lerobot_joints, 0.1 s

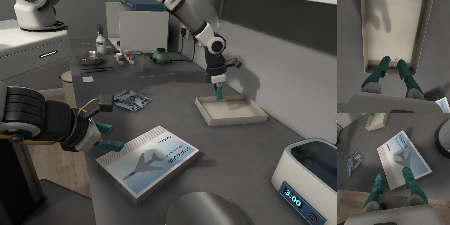R joints 53 70 54 126 -50 -2 -27, 420 -24 902, 30 71 -63, 82 -54 -21, 39. L joints 25 72 -2 58 4 35 -3, 585 429 844, 24 11 -97, 42 -91 0, 15. Torso joints 708. Camera 660 -346 1215, -28 80 -53, 93 37 7
{"right_j1.pos": 52.6, "right_j2.pos": 70.1, "right_j3.pos": 53.7, "right_j4.pos": 126.1, "right_j5.pos": -50.0, "right_j6.pos": -1.7, "right_j7.pos": -27.3, "right_grip.pos": 54, "left_j1.pos": 24.5, "left_j2.pos": 72.4, "left_j3.pos": -2.3, "left_j4.pos": 57.7, "left_j5.pos": 4.2, "left_j6.pos": 34.8, "left_j7.pos": -2.9, "left_grip.pos": 21, "t1.pos": 708.3}

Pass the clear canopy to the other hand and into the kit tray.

{"right_j1.pos": 38.7, "right_j2.pos": 62.0, "right_j3.pos": 46.9, "right_j4.pos": 122.5, "right_j5.pos": -49.5, "right_j6.pos": -5.1, "right_j7.pos": -29.3, "right_grip.pos": 62, "left_j1.pos": 24.2, "left_j2.pos": 72.6, "left_j3.pos": -2.5, "left_j4.pos": 57.5, "left_j5.pos": 4.1, "left_j6.pos": 34.6, "left_j7.pos": -2.7, "left_grip.pos": 15, "t1.pos": 708.3}
